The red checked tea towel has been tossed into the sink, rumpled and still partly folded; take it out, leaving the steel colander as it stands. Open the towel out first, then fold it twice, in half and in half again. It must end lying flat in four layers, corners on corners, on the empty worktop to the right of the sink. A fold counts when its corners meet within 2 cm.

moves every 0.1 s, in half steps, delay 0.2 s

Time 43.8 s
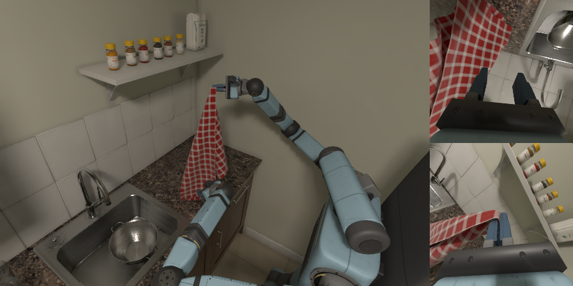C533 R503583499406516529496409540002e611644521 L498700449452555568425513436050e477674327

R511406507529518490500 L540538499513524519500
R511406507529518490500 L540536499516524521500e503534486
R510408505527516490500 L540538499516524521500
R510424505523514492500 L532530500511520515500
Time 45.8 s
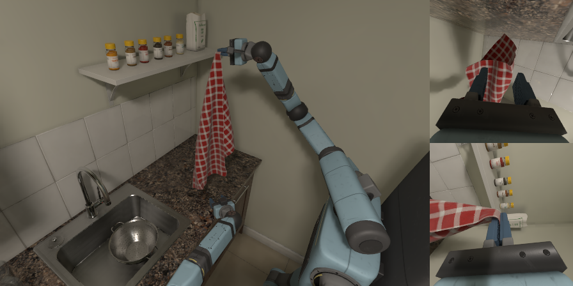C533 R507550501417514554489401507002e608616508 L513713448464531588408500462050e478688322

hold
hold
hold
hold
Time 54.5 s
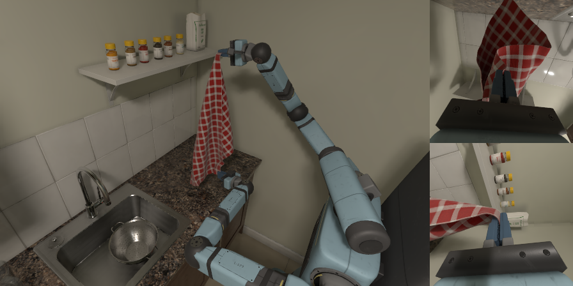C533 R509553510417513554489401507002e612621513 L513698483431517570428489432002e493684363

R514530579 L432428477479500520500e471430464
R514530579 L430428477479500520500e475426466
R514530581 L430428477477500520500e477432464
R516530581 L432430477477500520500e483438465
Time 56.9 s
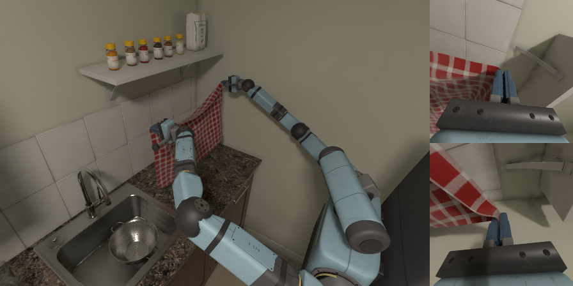C533 R518620608422514561489401509002e628658529 L435629476417515553485401504002e493626354

R464556533 L456536525
R466552531 L460536523
R476540524 L469528518
R485526515 L481518513
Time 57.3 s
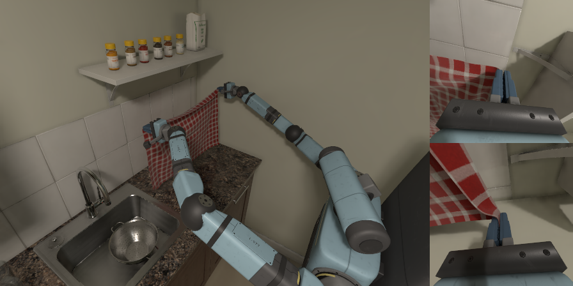C533 R512634617422514562489401508002e617660525 L425635481416514553488401508002e495634363

R494510506 L492508507
hold
R500498500
hold
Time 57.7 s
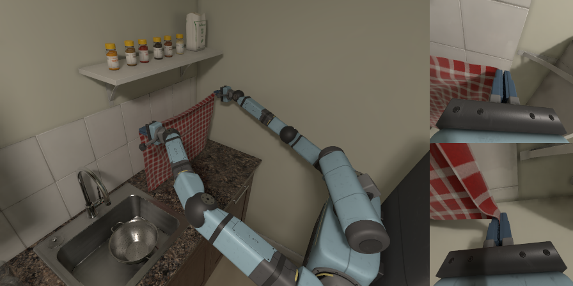C533 R509639620423513562489401508002e613660524 L421639484416514553488401508002e497637366

hold
L500500500
hold
Re490514497
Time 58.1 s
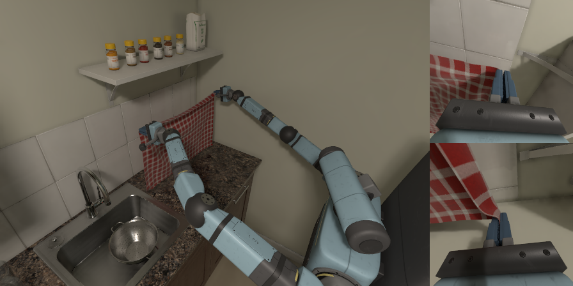C533 R509639620423514562489401508002e613660523 L422639484416514553488401508002e497637366

Re485522493
Re483520493
Re481518491 Le504494500
Re481516489 Le504492500
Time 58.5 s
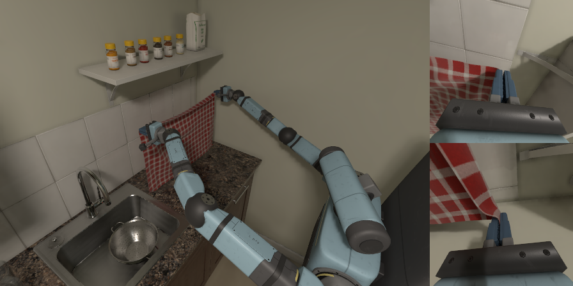C533 R509639620423514562489401508002e610663522 L422639484416514553488401507002e497637366

Re481514489 Le502494500
Re481514489
R500500500e479512487 Le500502500
Re479512487
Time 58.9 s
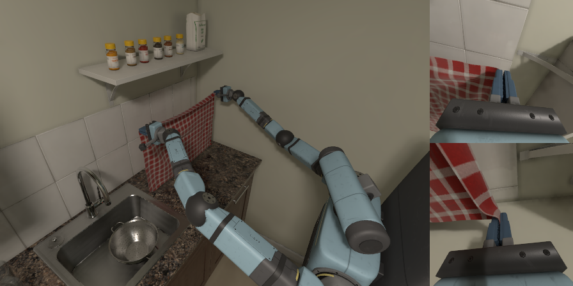C533 R509638620423514562489401508002e606666520 L422639484416514553488401507002e497636366

hold
Re490502497
hold
hold
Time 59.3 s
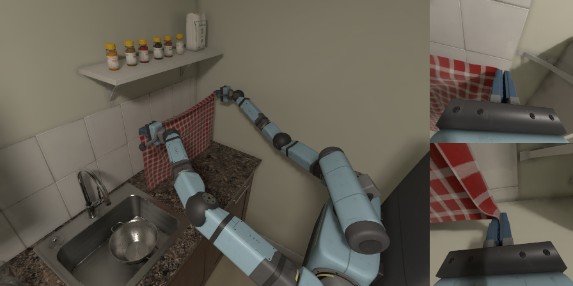C533 R509638620423514562489401508002e603668518 L422639484416514553488401507002e497636366

hold
hold
hold
hold
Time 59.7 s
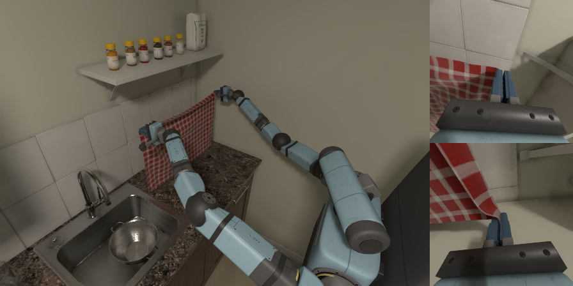C533 R509639620423514562489401508002e603668518 L422639484416514553488401508002e497636366

hold
hold
hold
hold
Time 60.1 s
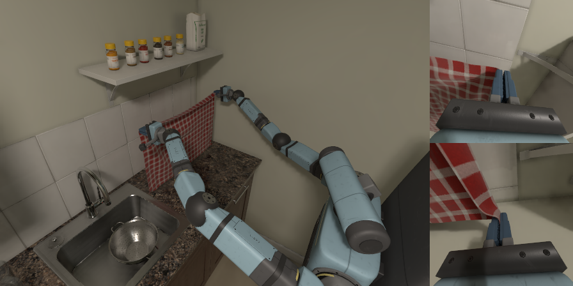C533 R509638620423514562489401508002e603668518 L422639484416514553488401508002e497636366

hold
hold
hold
hold
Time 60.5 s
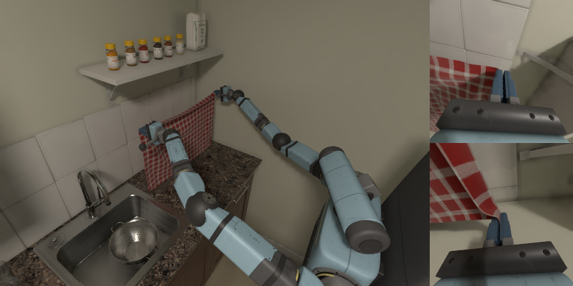C533 R509638620423514562489401508002e603668518 L422639484416514553488401507002e497636366

R502510500 L500510498500502500500
R506522500 L500520494
R510536499 L503534490
R516544495498500500500 L511542487
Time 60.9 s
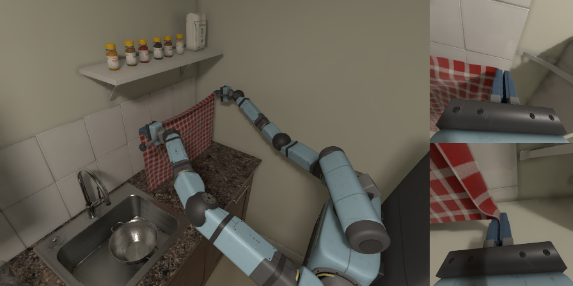C533 R509640620423514562489401508002e604671519 L422640484417514553488401508002e496637365

R523546488 L521544482
R529544484 L527544480
R527548484e532568502 L525548482
R521554486 L519556487
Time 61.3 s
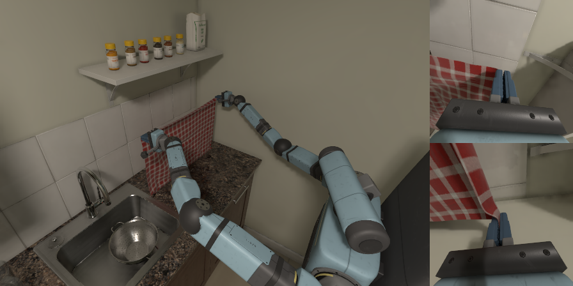C533 R513650618423514562489401509002e611684521 L425649480417514554488401507002e491639359

R515560491500500498500 L515562491498500498500e489518487
R517566491 L515564489e489518489
R529566482498500498500 L529564482498500498500e486516479
R542566475 L542568473498500498500e484514471
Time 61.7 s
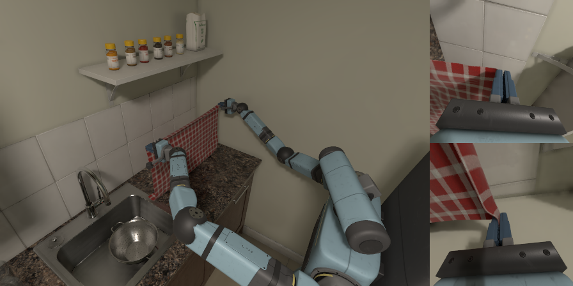C533 R518662615423515562488401509002e617697520 L429662477417515554488401508002e488643355

R552566468498500498500 L550566466498500498500
R556568466498502498500 L554566466498500496500
R558568466498502498500 L556568464
R556568466e569562481 L556570464e486520475
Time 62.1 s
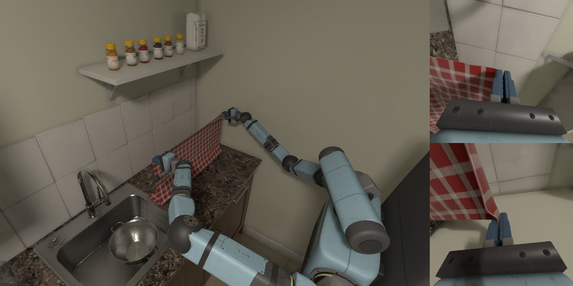C533 R527677609423517562487401511002e631713518 L439677471417517553486401509002e484646348

R558568464500500498500e569558477 L556570464498500498500e488518479
R558568464498500496500e570552475 L556568464498500496500e491522481
R558568466498502496500 L558568464e491526483
R558570466 L556568464498500498500e493528490
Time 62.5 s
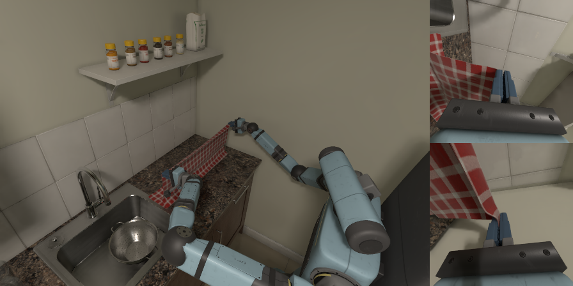C533 R540692601424519562486402512002e647725513 L451692463418519554484402510002e482651343

R558570466498502498500 L556570464e493530488
R558568466 L558568464498500498500e496530494
R558568466498500498500 L556568464498498496500
R558570466498500498500 L556570464
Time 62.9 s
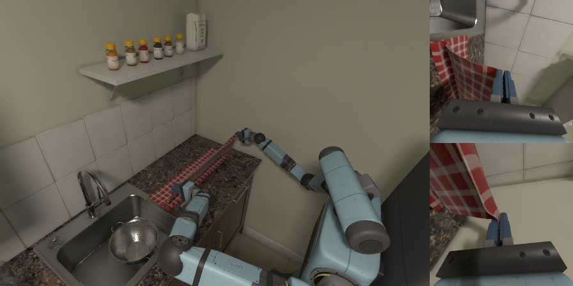C533 R552707593425521563484402514002e662735506 L464707455418521554483402511002e480658341

R556568466498502498500 L556568466498500498500
R554564468500502498500 L552564466498500498500e500534500
R542552475500502498500 L540550473e502522506
R529536484 L529534482e502516506
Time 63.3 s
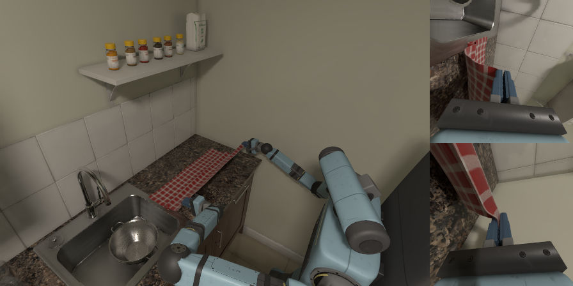C533 R565722585426523563483403515002e677742497 L477722447418523553481403513002e480666340

R516518493498500498500 L513518491e500514498
R504506498 Le500504500
hold
L500500500
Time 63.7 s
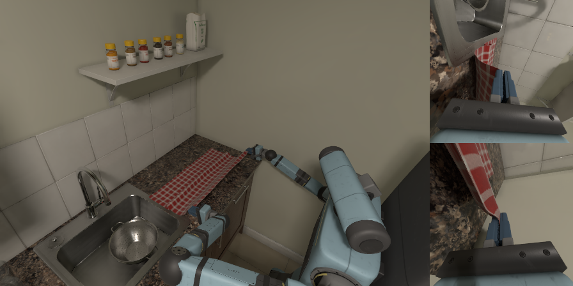C533 R570728582426524563482403516002e681743494 L482728444418523553480403513002e480669341

hold
hold
hold
hold
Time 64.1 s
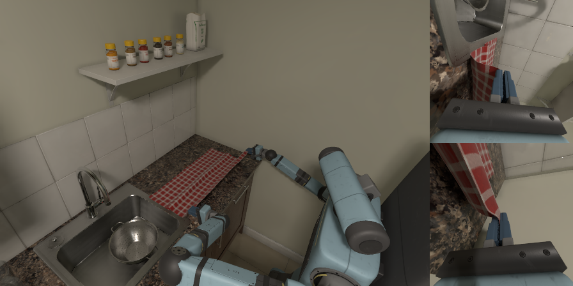C533 R570728582426524563482403516002e681743494 L482728444418524553480403513002e480668341

hold
L500500500
hold
R502502498 L502502498
R512510493502500500500 L512510493
R523520486502500502500 L521520486
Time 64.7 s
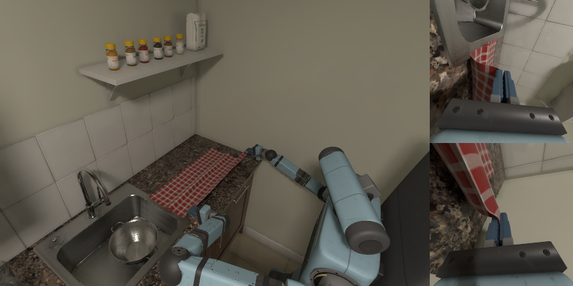C533 R570728581426524563482403516002e681743494 L482728443418524553480403513002e480669341

R538534477502498504500 L536534477502500502500
R550544468504498504500 L548544470502500504500
R556548464504498504500 L552548468502498506500e509540513
R556550466504498504500 L552550468502498506500e509534515
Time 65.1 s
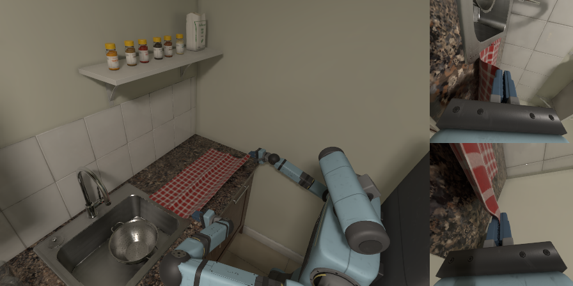C533 R578735576425521562483402514002e690745487 L489735439418522553481402512002e480675341

R554548468504498504500 L550548470502500504500
R552544468504498504500 L546544471502500504500
R546536471504500506500e541504457 L544536473502500506500
R540530475504500506500e529508456 L538530477504500506500e510548499
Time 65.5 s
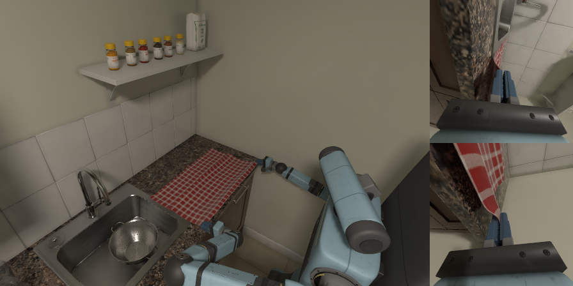C533 R590746569423517562486402510002e704744478 L500745432417518553485402510002e483683344

R536528477504500506500 L535526479504498506500e509560485
R533524480504500506500 L531526480502500506500e508560477
R525518484504500504500 L523518484502500506500e509546483
R517512491 L515510489e507532487
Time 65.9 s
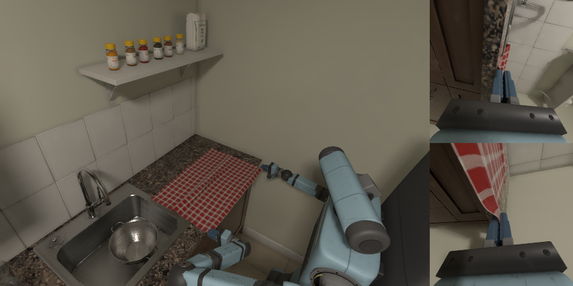C533 R598752563423512562491401507002e710745470 L508752427417513553489401507002e485695342

L508506495
hold
R500500500
hold
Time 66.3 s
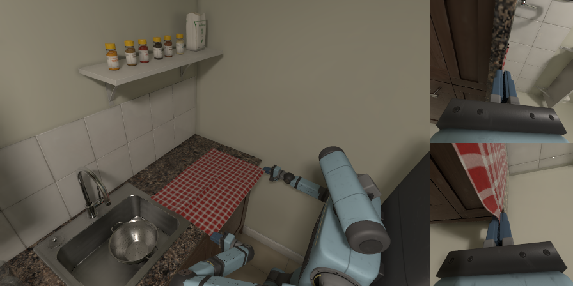C533 R601753562422511562491401506002e713744469 L510753426416511553490401506002e486699340

hold
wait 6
Re491512489
Re485520481
Re482522479
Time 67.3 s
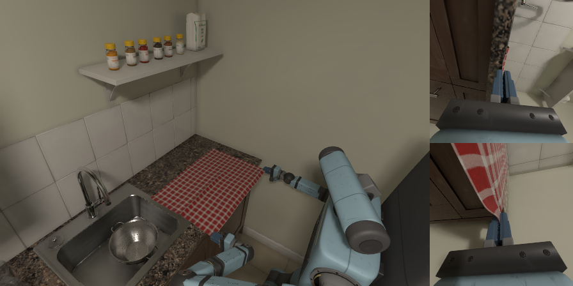C533 R601753562422511562491401506002e712745468 L510753426416511553490401506002e486699340

Re478524476
Re470530470
Re461538463
Re446546454
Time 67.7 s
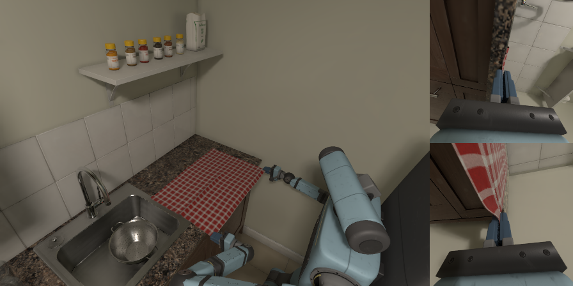C533 R601753562422511562491401506002e707750462 L510753426416511553490401506002e486699340

Re451538459
hold
hold
hold
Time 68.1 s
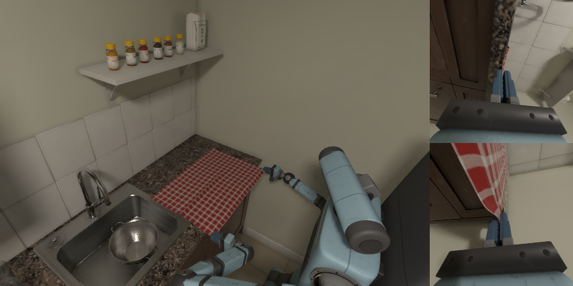C533 R601753562422511562491401506002e699757455 L510753426416511553490401506002e486699340

hold
R502486498498500498500 L504486498498500496500
R504468496494498494500 L510468493495500492500
R506444496489496487500 L513446489493500486500
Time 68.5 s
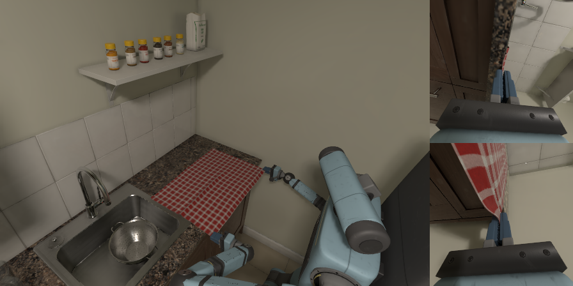C533 R601752562422512562491401507002e698757455 L511752426416513553489401507002e485699340

R508428495487494483500 L515430489489500483500e481456483
R506420498487496481500 L510420495487500481500e481446487
R500418502487498481500 L504418500487500481500e481448481
R494416504484498479500 L498418502489500481500e482450479
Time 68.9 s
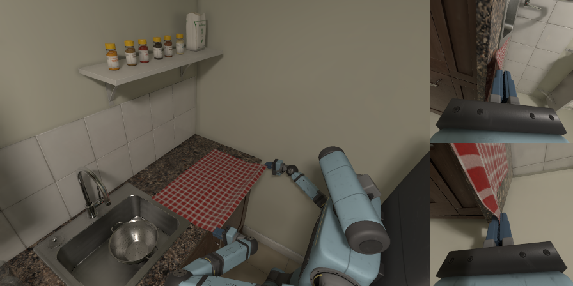C533 R602738561422526557479403516002e695757459 L513737424419527552477404515002e482690336

R492416505484496479500 L492416503489500481500e484448479
R492416505487496481500 L492416505486500479500e487448481
R492422505487498483500 L494420504487500481500e491452487
R494438502489498485500 L496438502491500485500e493464488
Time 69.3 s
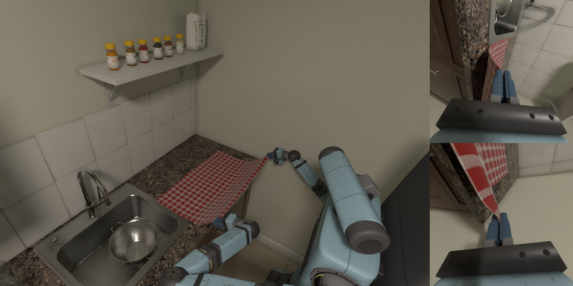C533 R601719562427544552464410525002e694751475 L512719424424544549463410524002e478679332

R496458502493498488500 L498460502495500490500e495478492
R498478502 L498480500498500496500e498488496
hold
R500500500 L500500500
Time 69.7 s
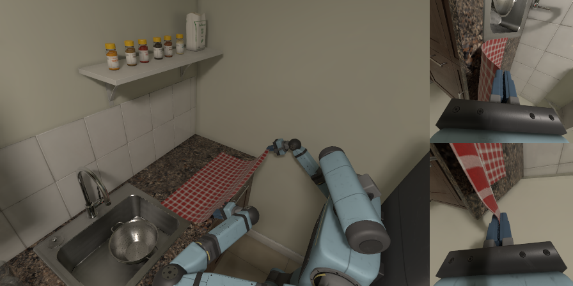C533 R600709562430553549457415530002e693744487 L512709425428552546456415528002e477673330

hold
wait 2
L500500500500500498500
hold
R500496500498500498500 L500492500498500498500
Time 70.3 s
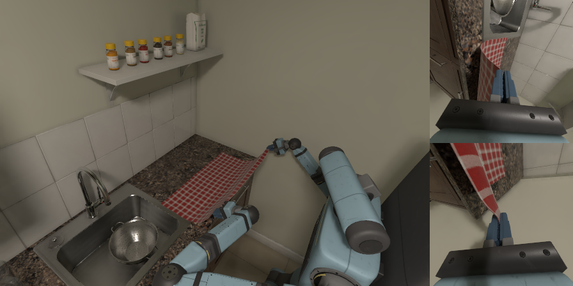C533 R600709562430552549457415530002e693744487 L512709425429553546456415528002e477673330

R498488500498498496500 L500480500498500496500
R496480500496496494500 L496464502496500494500
R494472502495494490500 L492452505493500490500
R481476511493496486500 L481460513493498488500
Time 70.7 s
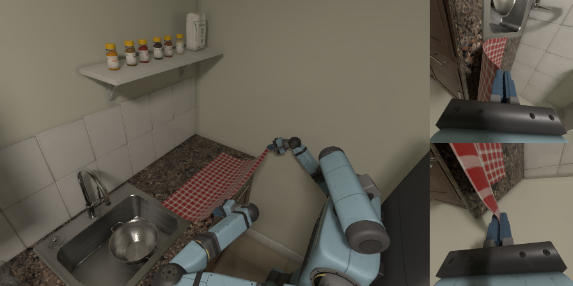C533 R599707562431555546455416531002e693741490 L511705425430555545453417530002e477671330

R464486525491498487500e472458558 L466480525491500487500
R446498536489498485500e458458561 L446504536491500485500
R437506545489498483500e450452562 L437522545491500483500
R435512547489500483500e444454556 L435532547489500481500
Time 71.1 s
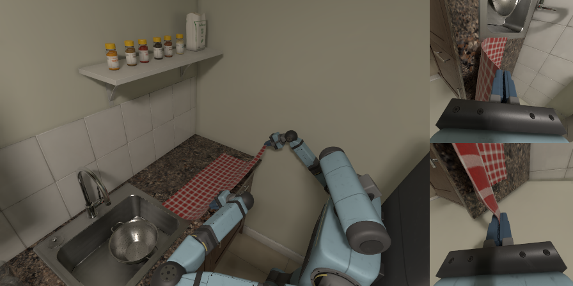C533 R592704567436565541445424535002e688732502 L504700430436565541445424535002e477668329

R435518547489500483500e435462549 L435534547489500481500
R435528547491500483500e429472539 L435538547489500483500
R437538545491500483500e424478530 L435544547491500485500
R437544543489500483500e421482522 L437546545491500485500
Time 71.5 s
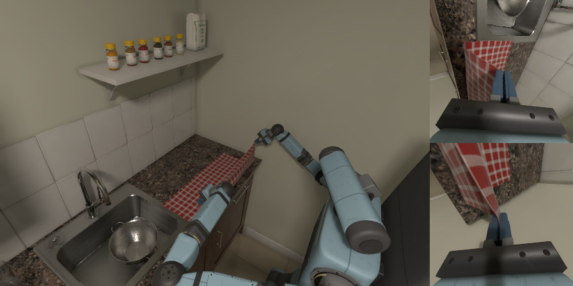C533 R578708578446576534435436541002e674723513 L490707441446577534435436541002e478671332

R439546543491500485500e419484518 L441548542491502483500
R441550540491500485500e423484514 L443552540491502485500
R444554534491500487500e426488507 L446554536491500487500
R446556532493500488500e428490503 L448554532491500489500
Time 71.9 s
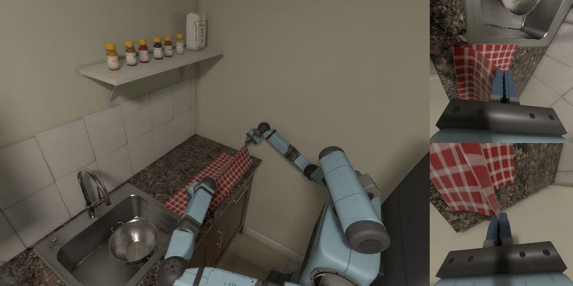C533 R565718587456585528428448546002e657719518 L477718450456585528428448546002e480675338

R448556530493500488500e428486501 L450556532493500488500
R452556530495500488500e428482499 L454558529493500488500
R454556527495500488500e430480497 L456558527493500490500
R459556521495500490500e436482497 L464556523493500490500
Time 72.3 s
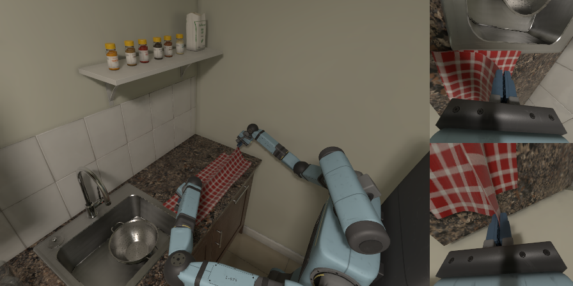C533 R554730595464590523424457549002e641716518 L466730457465591523424458549002e483680347

R467552518495500490500e441482494 L469552520495500492500
R475544514495500492500 L477544516496500494500
R481532509 L485532509498500496500
R488516505500500498500 L492516505498500498500
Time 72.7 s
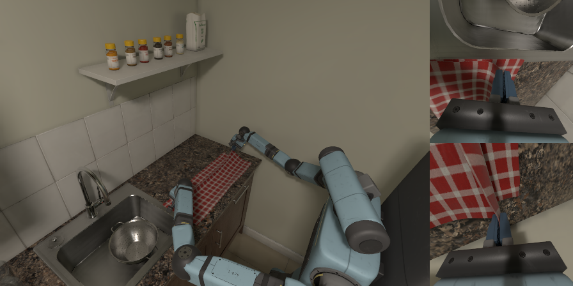C533 R546741599470594519421465550002e628711518 L459741462471594519421465550002e488686355

R496506500 L496506502
R500500500
hold
hold
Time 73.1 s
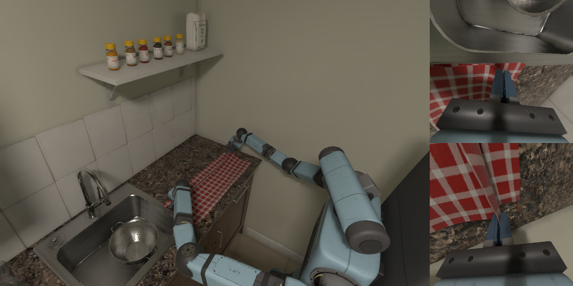C533 R545743600471594519421466550002e625710517 L457743463471594518421466551002e489687357

hold
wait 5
R496498502500500502500 L494496502
R492494503502500504500 L486492507502500502500
R484490505502500506500 L479486512504500506500
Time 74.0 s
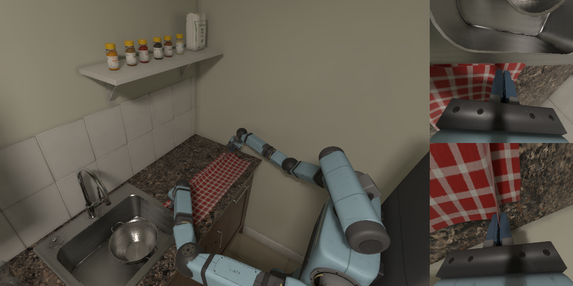C533 R545743600471594519421465550002e625710518 L457743463471594518421466551002e489687357

R481490509505500508500 L473486514505500508500
R481498509505500508500 L471494516504500506500
R480508507505500508500 L471504516504500504500
R481514509504500506500 L475514514502500504500
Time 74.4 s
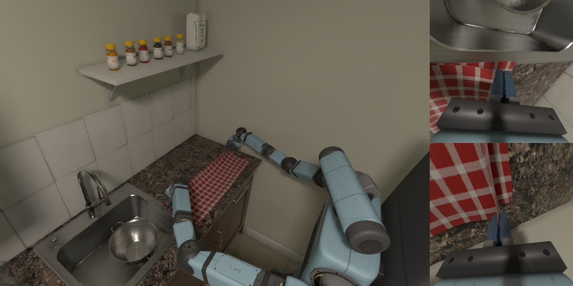C533 R541742601466592521423460549002e623709517 L451741466468592521422461550002e491686360

R483518509504500506500 L477520512502500504500
R486520505 L483522509502500504500
R492522503 L486524507
R494522502 L492524505
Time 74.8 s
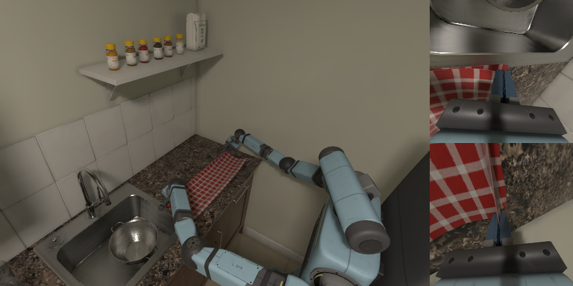C533 R537745603462590524425455548002e620708516 L446745468465591523423459549002e494688364

R496522500500500502500 L496524502
R498516500 L496520500
R500510500 L498514500
R500506500
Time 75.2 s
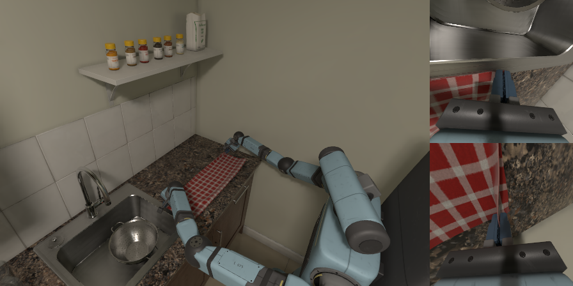C533 R536750603461589524425455548002e619708516 L445750469465591523424458549002e496690366

hold
hold
hold
R500498502 L498500500
R498496502 L496498502
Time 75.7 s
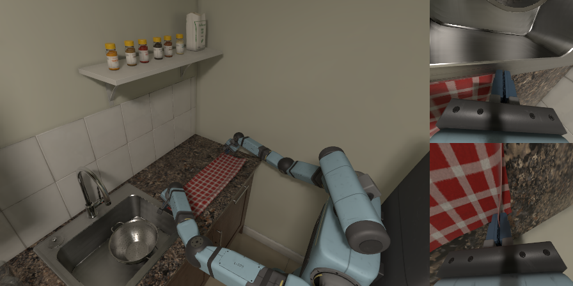C533 R536751603461589524425455548002e618708516 L445751469465591523424458549002e496691366

R496494504 L494494502
R496492506 L492494503
R496496504
R496502502 L496500502
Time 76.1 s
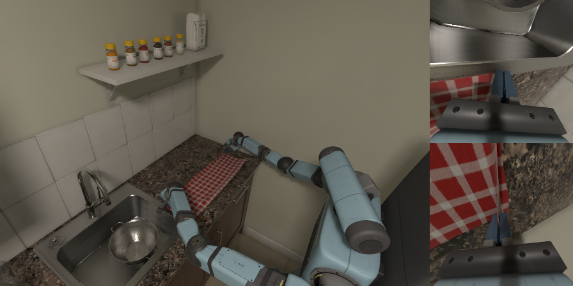C533 R536749604461589524425455548002e617707516 L444750470465591523423458549002e497690368

R498504502 L496504500
R500504502500500500520 L498504500500500500520
R500502500
hold
